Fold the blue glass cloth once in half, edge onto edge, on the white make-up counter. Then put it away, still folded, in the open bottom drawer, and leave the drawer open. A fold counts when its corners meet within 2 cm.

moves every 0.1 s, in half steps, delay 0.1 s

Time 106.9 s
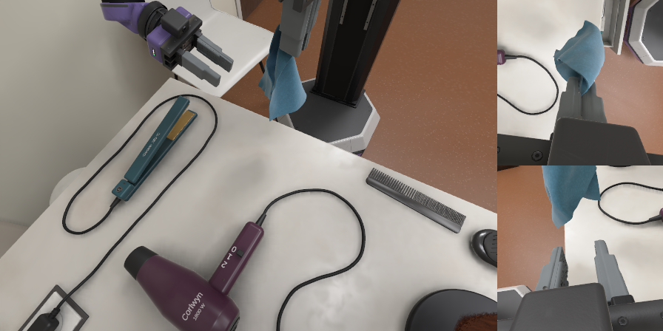C563 R480580337578539451447500415032e443553448 L508555320489599509565500576005e589489351

R510510490492500489500 L501500501500550500500
L501500501500550500500
L501500501500550500500
L501500501500548500500
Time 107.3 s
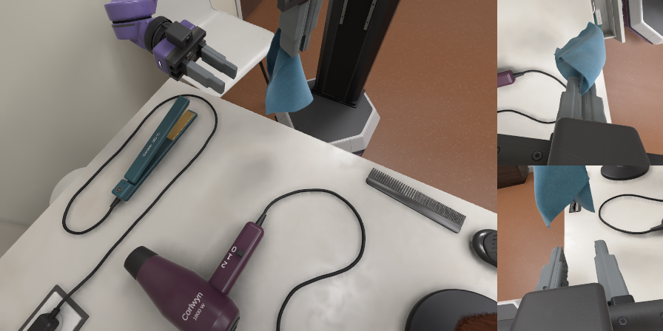C563 R482582335581531450447500415032e444557446 L508555321493599512586500551005e588493348

L501500501500548500500
L503500503500550500500
L500500503500550500500
L500500503500546500500
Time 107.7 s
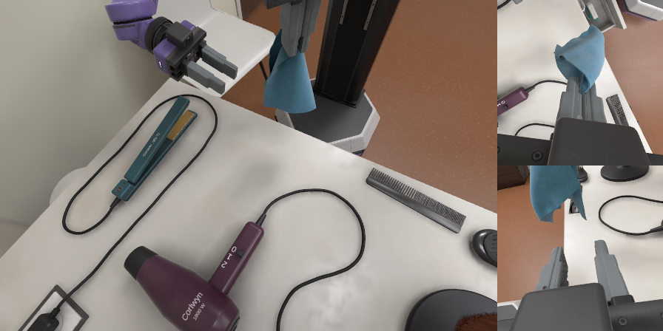C563 R482582335581531450447500415032e444557446 L508555321496599513596500528005e587495348

L500500503500538500500
L501500501500530500500
L501500501500520500500
hold
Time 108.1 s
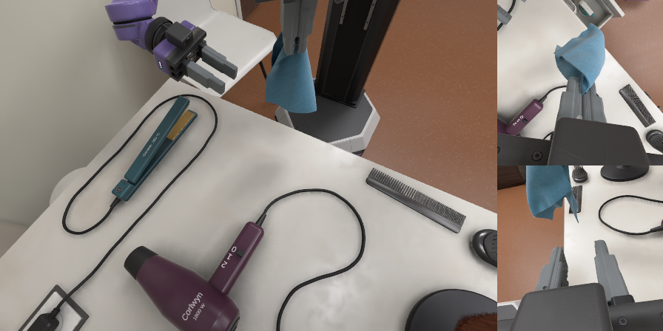C563 R482582335581531450447500415032e444557446 L508555321499599514600500505005e586497347

hold
hold
hold
hold
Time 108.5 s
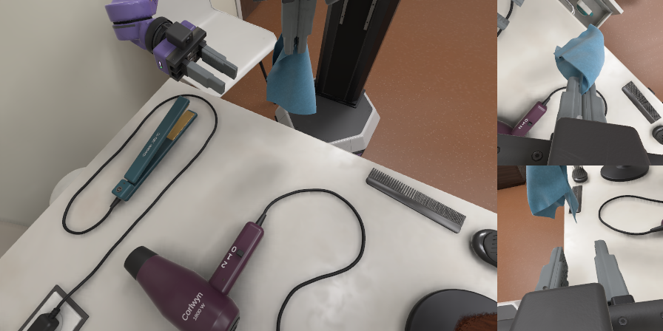C563 R482582335581531450447500415032e444557446 L508555321500599514600500500005e586497347

R518498490500500497500
R536496479497500494497
R553496471496500493500e517520475
R558498468494500491500 Le501506496
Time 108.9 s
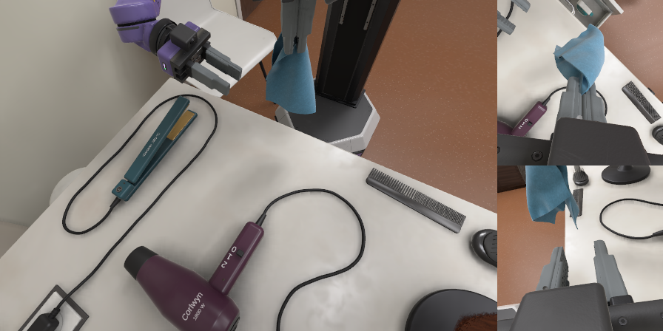C563 R485581333581529449447500415029e445558445 L508555321500599514600500500005e586497347

R558502468496500493500
R553504471
R546508472
R540508475
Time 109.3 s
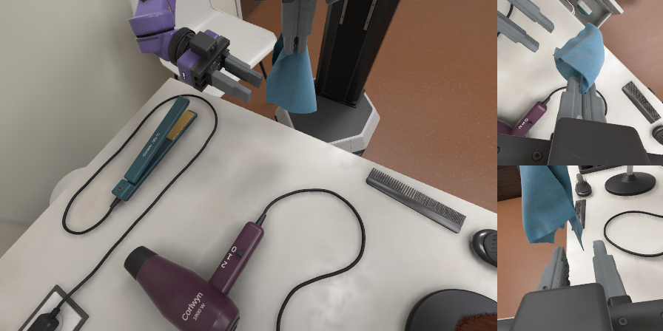C563 R494582328582525449448500415029e448561440 L508555321500599514600500500005e586498346

R538508476
R536510479
R524508485
hold
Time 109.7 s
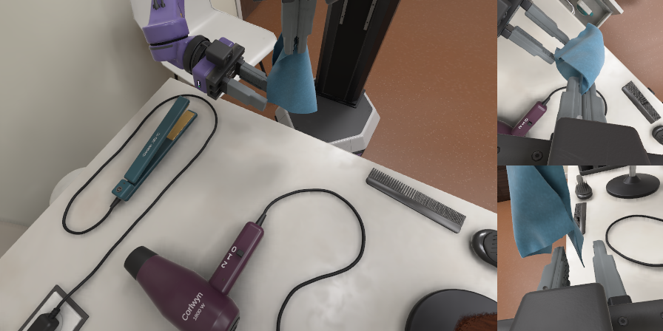C563 R501583324582525449447500415029e451562436 L509555321500599514600500500005e586498346

R503500497
R500498500499500499471
hold
hold
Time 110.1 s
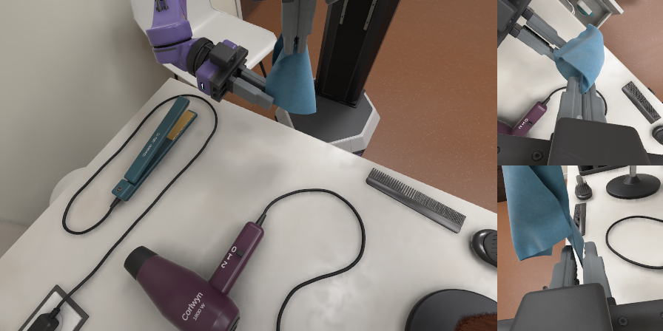C563 R502583323583524449447500415002e451562435 L508555321500599514600500500005e586498346

hold
hold
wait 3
R497500511506500509500 L503512506499506504500
R493500521511500517500 L506522514500512508500
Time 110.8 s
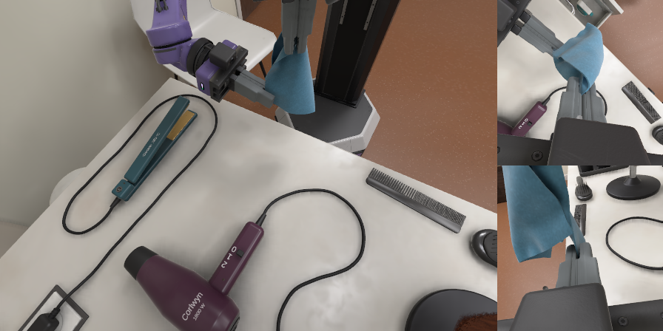C563 R501584324582525449447500415002e451562435 L509556321499599514600501500005e586498346

R487496532515500527500 L508534520498518513500
R487496541521500533500 L508536523498522516500
R484496546522500537500 L510540521498522516500
R483498548524500538500 L510540524498522516500
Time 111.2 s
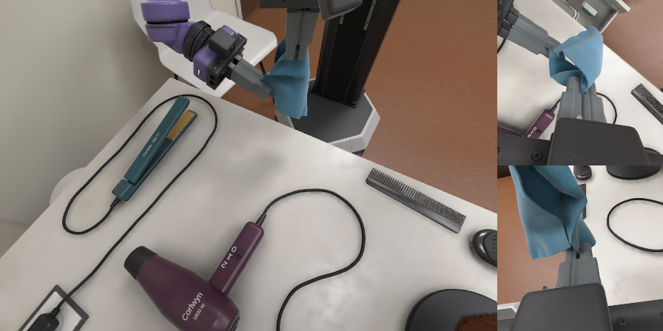C563 R500583329578541452447500415002e447556438 L510561324494599513599507490005e591498344

R481498549525498540500e479434515 L511540523498522516500
R481496549525498540500 L510540524498522516500
R481496549525500540500 L510540521498524516500
R483496548525500540500 L508542523498522516500
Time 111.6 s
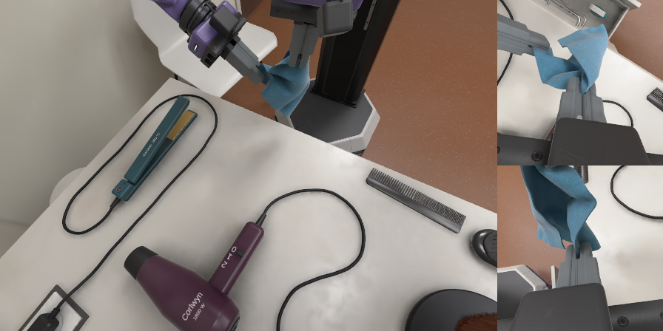C563 R497583337566563459447500415002e443544441 L511568328487598513596516477005e598499341

R481496546525500540500 L508540523498522516500
R483496548526500538500 L510540524498522516500
R481496546525500537500 L510540524498522516500
R483496545524500536500e504456493 L511540523498522516500
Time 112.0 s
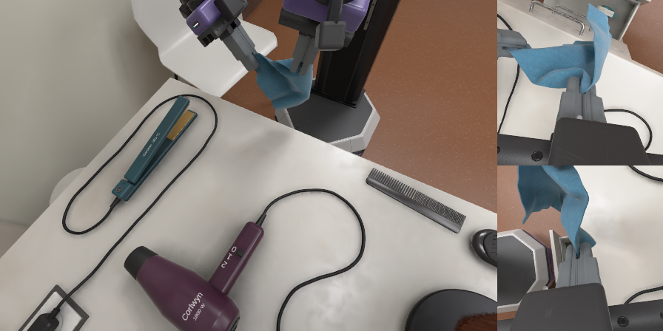C563 R493582345549581469447500415002e442534442 L513575332480597515590524464005e604502338

R485498539521498533500 L508538520497520514500e528528483
R488498531517498526500 L507532518498518513500
R494500520511498517500 L506522511
R496498510506500509500 L503510506
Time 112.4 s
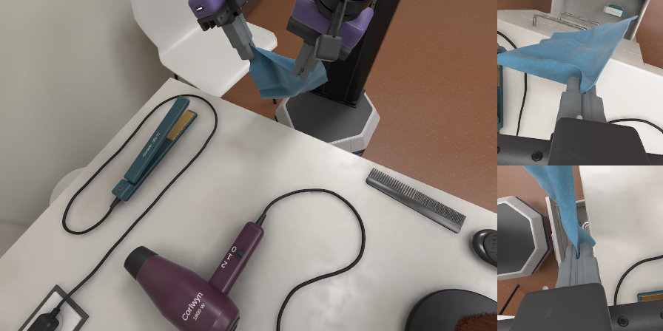C563 R491582351534592479447500415002e442527441 L514581335474595516584530454005e608507335

L501504501500502500500
hold
hold
R500500500
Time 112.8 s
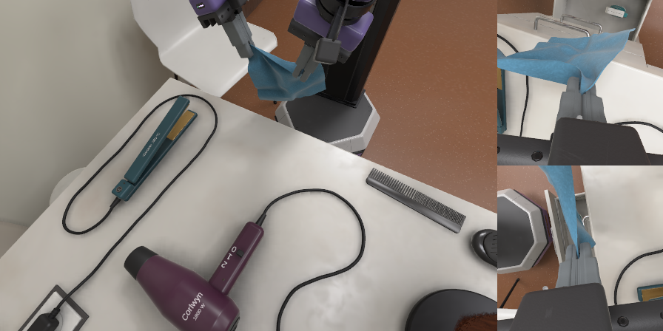C563 R491582352532593480447500415002e443526441 L514582336474595517583531453005e609508335

hold
hold
hold
hold
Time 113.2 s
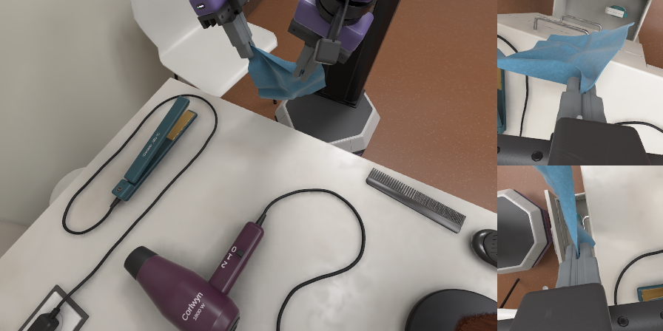C563 R491582352532593480447500415002e443526441 L514582336474595517583531453005e609508335

hold
hold
hold
hold
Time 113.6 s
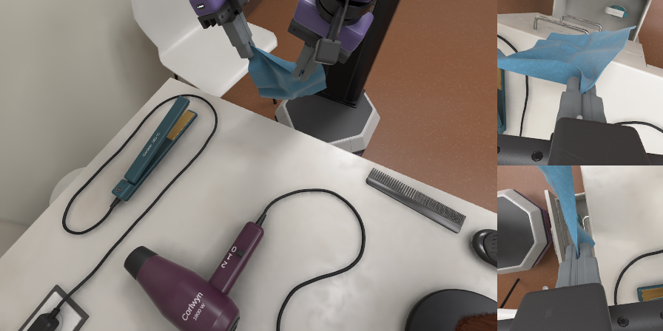C563 R491582352532593480447500415002e443526441 L514582336474595517583531453005e609508335

hold
hold
hold
hold
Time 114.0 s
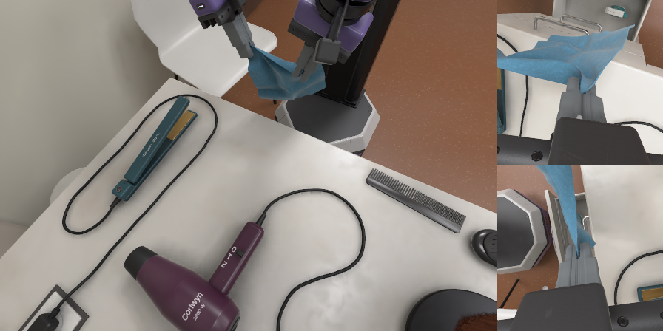C563 R491582352532593480447500415002e443526441 L514582336474595517583531453005e609508335

hold
hold
hold
hold
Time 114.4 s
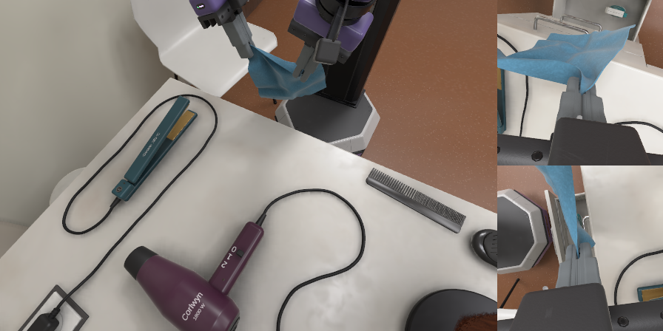C563 R491582352532593480447500415002e443526441 L514582336474595517583531453005e609508335

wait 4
R499522499 L500522497
R496546496 L497546494
R493566490 L494568489
R489572483499500501500 L490574482499500501500
R482568473497500503500 L483570472497500503500
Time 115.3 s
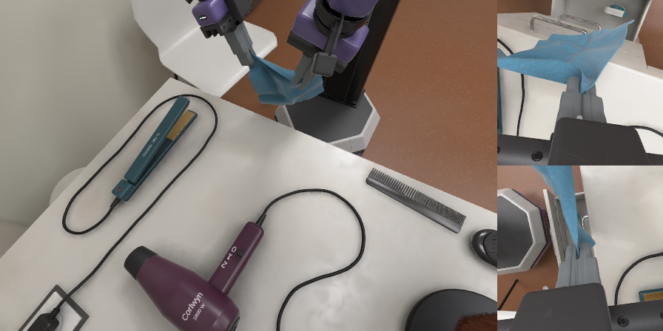C563 R490589351532593481447501415002e443529439 L513589335474595517583531453005e607512334

R475560463494500503500e509534477 L476560462494498503500
R468550453494500503500e510534473 L472550452494498503500
R465544447493500504500e516532470 L468542447493498504500e477526500
R464538443493500504500e517526469 L467538443493498504500e467534498
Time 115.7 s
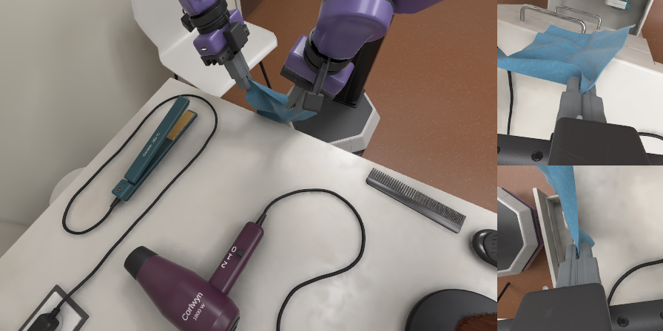C563 R487598346531593479447498415002e444533436 L510598329473595515582531453005e603517333

R465536444491500506500e519524468 L467536443493498504500e466536500
R467534446491500506500e520524466 L467538446493496504500
R465534447491502506500e520524469 L467536446491496506500
R465534447491502506500e522524471 L468536447490496504500
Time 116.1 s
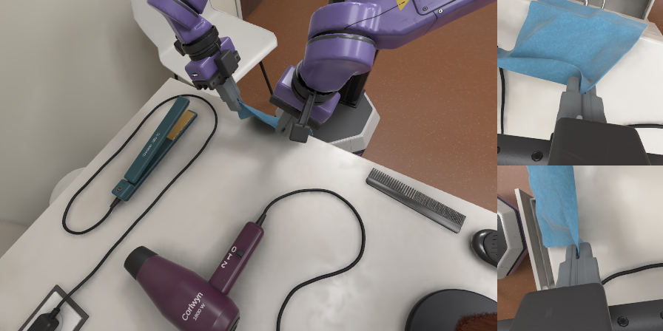C563 R481604336529593476448494415002e447537430 L505604320470595512582532453005e597523333

R467534449491502506500e523526472 L468534447490498504500
R468532450491500506500 L469532449493498504500
R468532453491500506500 L471532450493498504500
R469530454493500504500 L474532453493496504500
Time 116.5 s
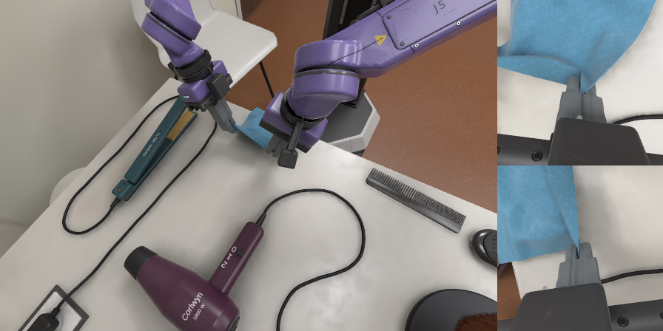C563 R475611327526592471448489416002e453543424 L498610311468594507582532453005e589531334

R471528456493500504500 L474530456493498504500
R472526457493500504500 L475528457493498504500
R475524460 L476524459494498503500
R482518473 L483518472
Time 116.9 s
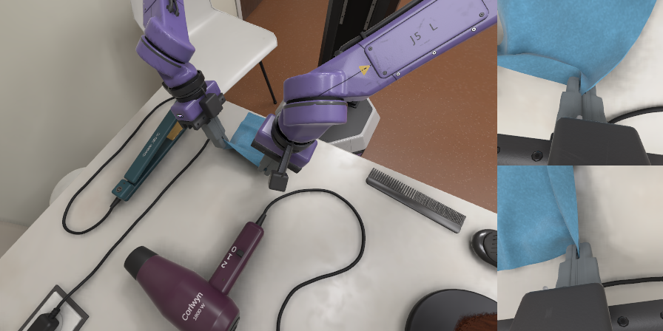C563 R471615320525592468448485416002e457545420 L494615304466594504582532452005e585535336

hold
hold
L501500499
R500498500499500501500
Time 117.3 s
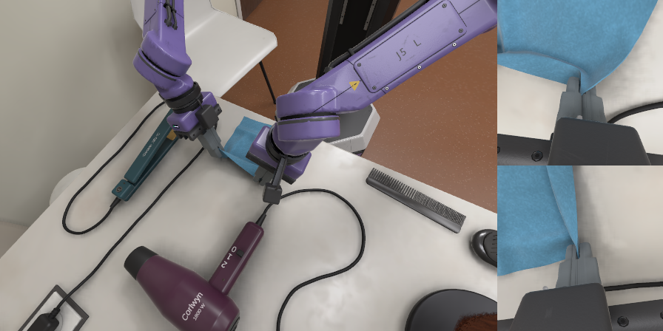C563 R469617317524591467448483416002e460547416 L492617301465594502582532453005e581539338

hold
hold
hold
hold
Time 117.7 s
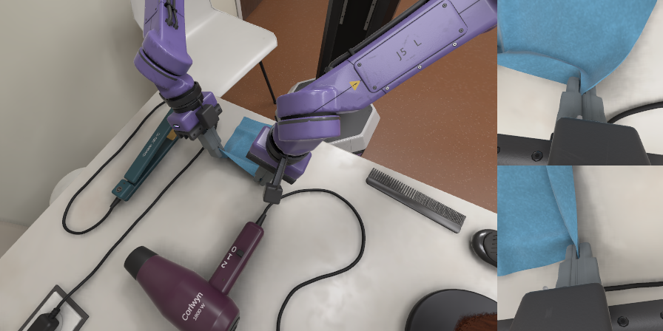C563 R469617317523591467448483416002e460547417 L492617301465594502582532453005e581539338

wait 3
R497498500500500500511 L501500499500500500510
R493498499 L500498494500500500508
R490496496500500500509 L500498489500500500517
R487496493 L499496484
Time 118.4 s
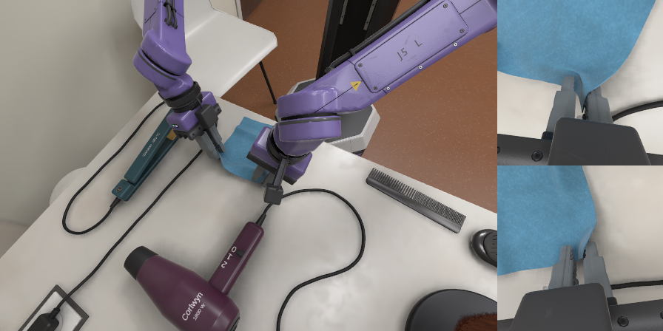C563 R468617317523591467448483416013e460547417 L493617300465594502582532453013e581539338

R485494493 L500494480500500500511
R483490494 L503490483
R483484500500500500503 L506482486500500500512
R486466506 L510466490
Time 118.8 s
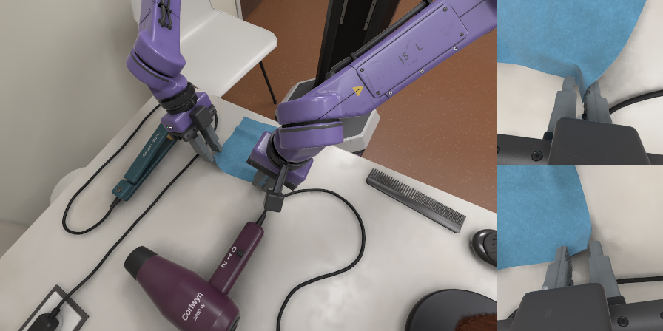C563 R466616316523591467448483416022e461547415 L493616297465594502582532453023e580540339

R491450511501500501503 L513452496500498500500
R507448521508502503500e480470511 L514450503501490499500
R527460530518502507500e492470500 L514458509504478496500
R546480536530504513500e509472489 L511472511509468494500
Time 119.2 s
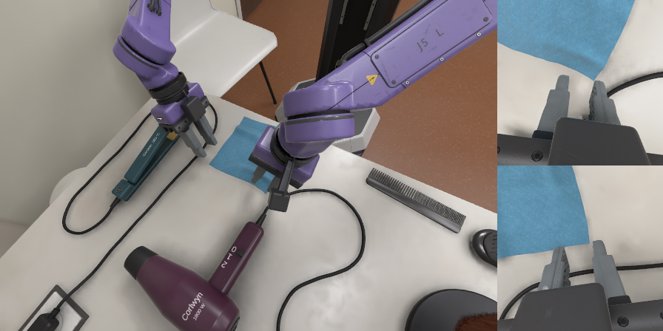C563 R464610317523592468448483416028e459543417 L494610296465594501583532454025e583535337

R558498539538504516504 L511486511511460492503
R556508535537504515500 L507494513513456493500
R546508527531504512500 L507498513513456493500e499486501
R528506517 L507500516513456493500e494490500
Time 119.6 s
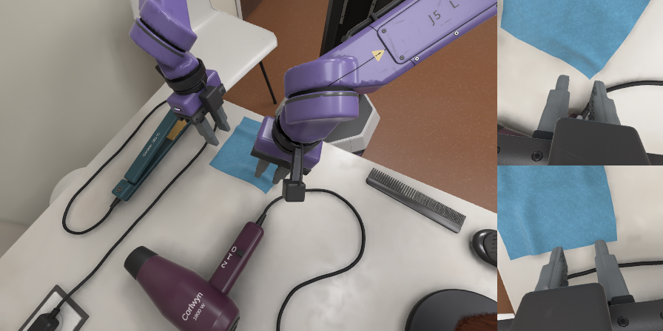C563 R473608323515598485447495415032e461539414 L496606298468595500592530474025e584530337

L504500516513456490504
L504502516513456490500
L504504516511456492500
L506504514511456492500
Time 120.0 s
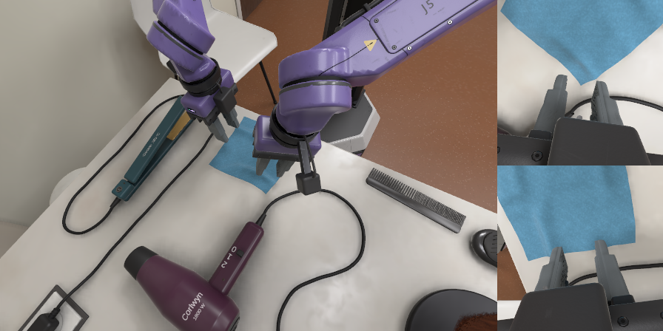C563 R476608325512599492446500416032e464538412 L497606301473596499596527501029e583528337

L507502516511456492500
L506502514513456493500
L507502516513456493500
L506502514511456492500
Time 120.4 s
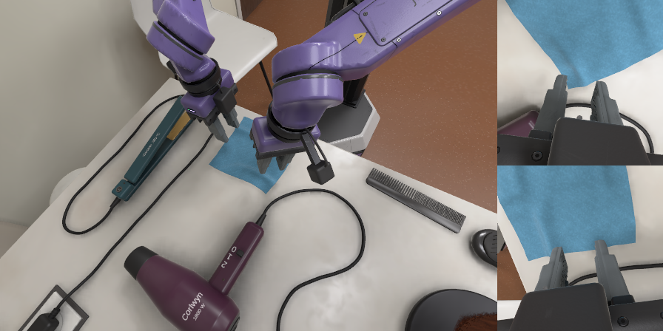C563 R476608325512599492446500416032e464538412 L498607303478597500594522528029e581526338

L506502514513456490503
L504502516513456490500
L506502514513456493500
L504502516513456493500
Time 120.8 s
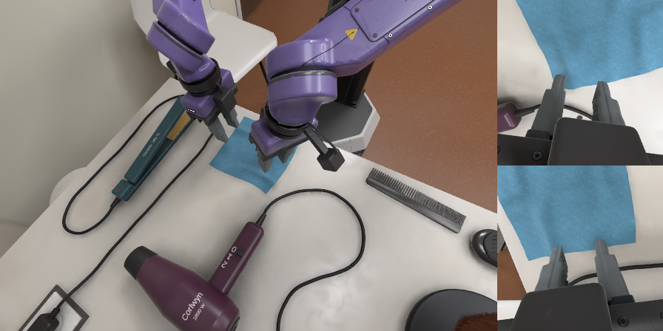C563 R476608325512599492446500416032e464538412 L499608306483599502582513555032e578524340

L506502514511456492500
L506502514511456492500
L506502514511460492500
L504502513510466493500
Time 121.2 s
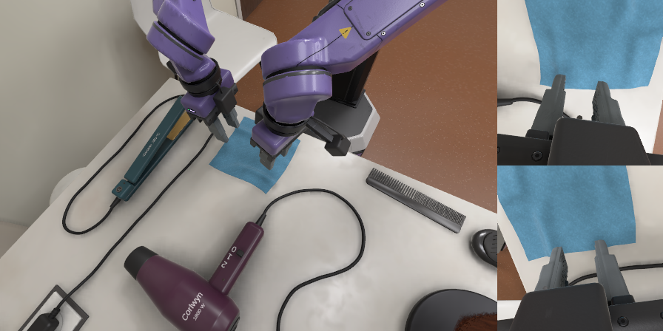C563 R476608325512599492446500416032e464538412 L500608308486599504568506573032e577523341

L503502509509474494500e499508501
L503502506506484497500
hold
hold
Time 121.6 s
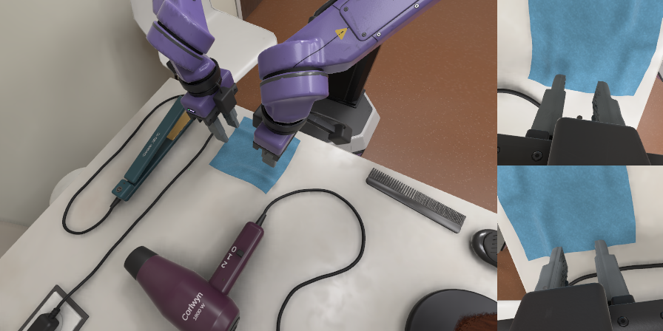C563 R476608325512599492446500416032e464538412 L500608310488599507555500584032e576524341

hold
R501516504 L504516501500498500500
R501534504501498501500 L507534501
R503552506501496501500 L510552504500496500500
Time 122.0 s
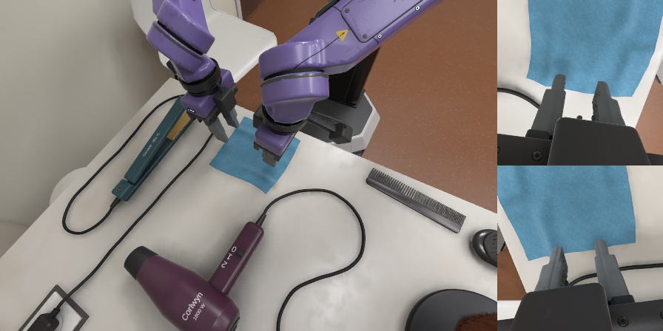C563 R476609325512599492446500416032e464538412 L500609310488599508554500584032e577524341

R504556504 L510556504
R504552504 L507550504
R501538501499498499494 L504538501500500500494
R499522501 L501522501
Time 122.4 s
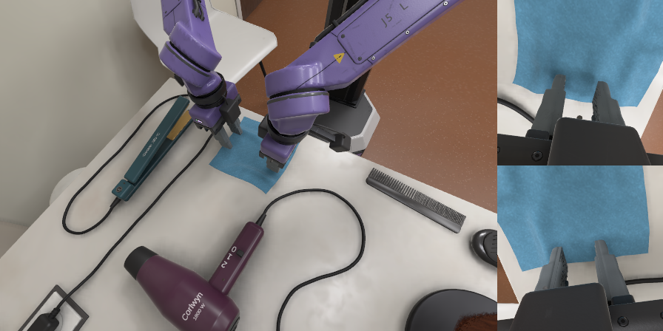C563 R477618326512599493448500415032e465543411 L502618310488599508552500585030e576529341

R497510503500500500491 L499510501500500500494
hold
R496504501500500500493 L497508503500500500492
R494504503500500500500
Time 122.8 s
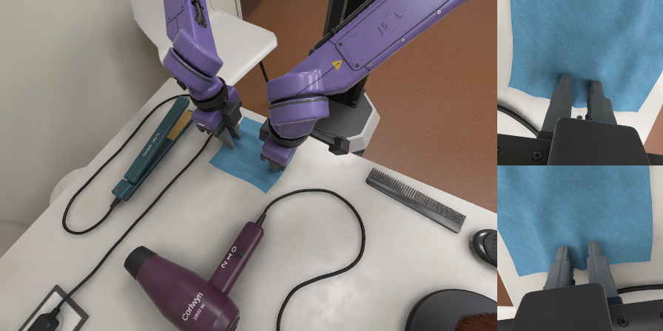C563 R477620326512599493448500415019e465543411 L502619310488599507552500585020e576529341

R493504501500500500496 L496506504500500500496
R493504501
R496504501500500500495 L496506504500500500495
R496504501 L496506504
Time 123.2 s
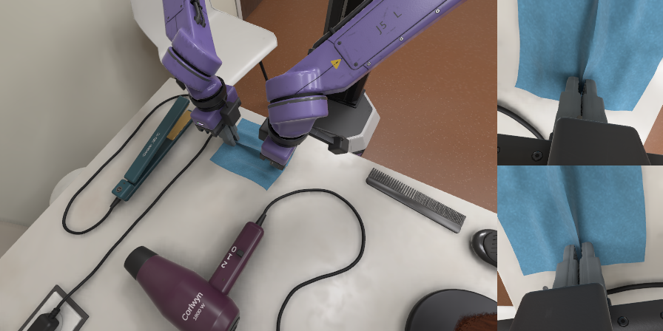C563 R476620327512599493448500415006e465543411 L502619311488599507552500585006e576529341

R496504501
R496504501
L497506503
hold
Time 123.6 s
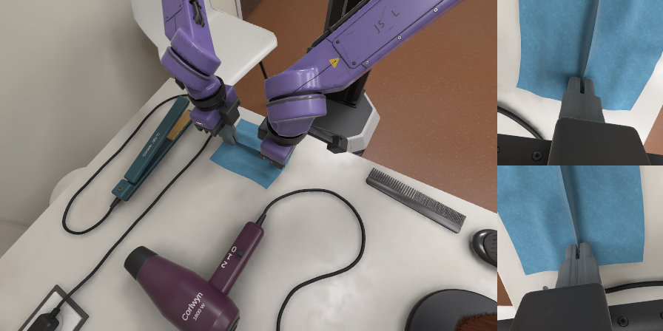C563 R476620327512599492448500415002e464543412 L501619311488599506552501585002e575529341

hold
R497486500499500501500 L497488500499500501500
R496464499496500504500e483484511 L497466500497500503500
R497442497491500506500 L496444499493500504500
R499430499491500506500 L499430499491500506500
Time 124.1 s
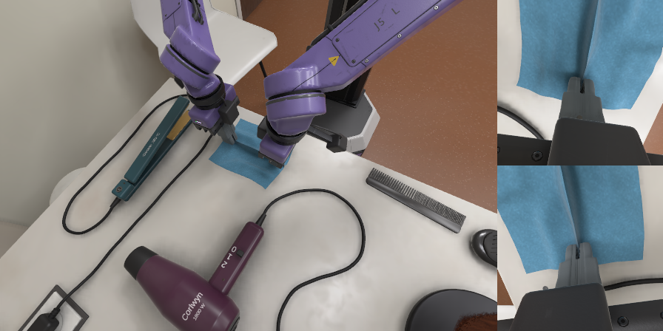C563 R475617327511599491448498415002e462541414 L501617311487599505552502585002e577525341

R499426496489500506500 L499428496489500508500
R496430493487500507500 L496430493487500507500
R496436490487500507500 L493436490486500508500
R494444491487500507500 L493444490487500507500
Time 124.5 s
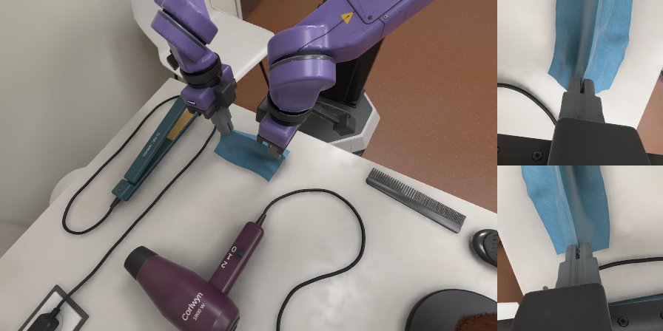C563 R475606326507599485448491415002e459535416 L501606310483599500552509585002e579517341

R494462494491500506500 L496462493
R497480497 L500480497
L500494500
hold
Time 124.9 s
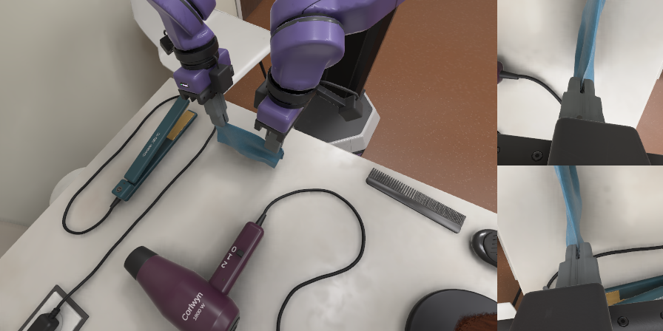C563 R474599325504598480448484416002e457531418 L500599309480598494552515584002e581511342

hold
hold
hold
hold
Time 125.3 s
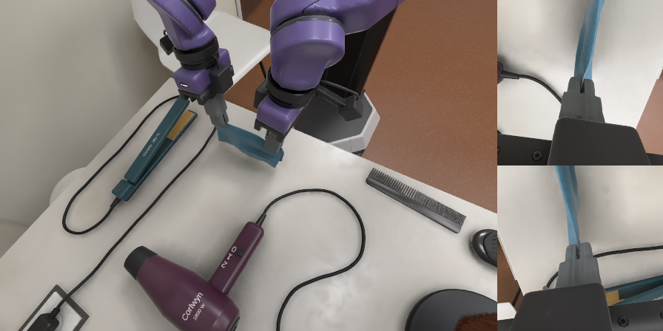C563 R474599325504598480448485416002e457531418 L500599309480598494552515584002e581511342

hold
hold
hold
hold
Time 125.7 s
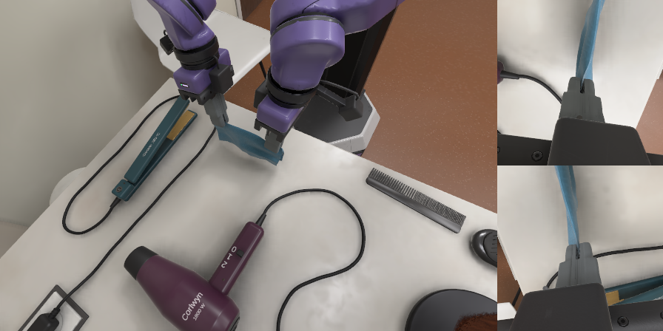C563 R474599325504598480448485416002e457531418 L500599309480598494552515584002e581511342

Le504504496
Re499506501 Le510512490
Le516520485
R501506501497500503500 L501506501497500503500
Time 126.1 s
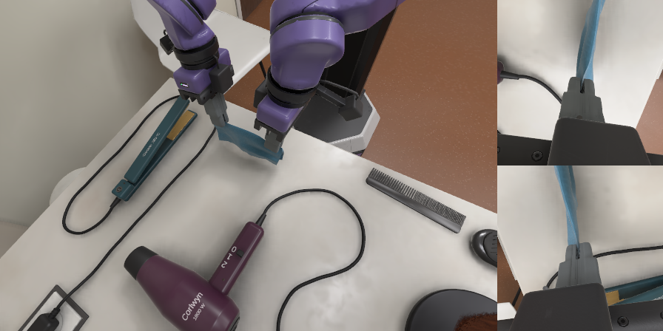C563 R474599325504598480448485416002e457531418 L500599309480598494552515584002e582512341

R503518506491500506500 L504518504490500507500e520504489
R507532513484500510500 L508532511484500510500
R510540518480500511500 L511540517479500512500
R514544523479500512500 L514542523477500514500
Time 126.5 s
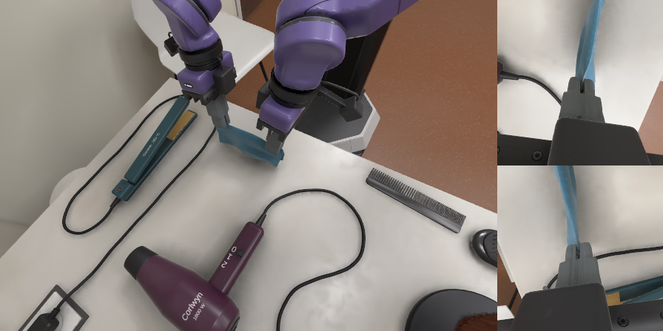C563 R474601326501597476449480417002e456532419 L500601310478597490551520584002e585513339

R518542527477500514500 L517542528477500514500
R519542531477500514500e477508528 L519542531479500512500
R521540533477500514500e478512527 L518540533479500512500
R519538531479500512500 L518536533479500512500e437448564
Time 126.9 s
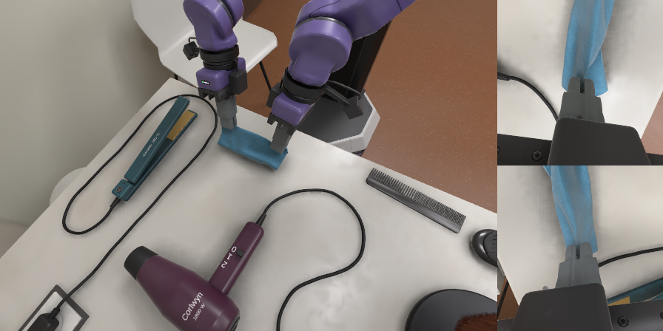C563 R477609330493592462451464421002e451533426 L503609314469592476549537579002e582505344

R519532531480500511500 L519532531480500511500e428452576
R519528531482498510500 L524528530483500511500
R519524531484500510500 L524526530484500510500
R519522528484500510500 L521522530487500510500
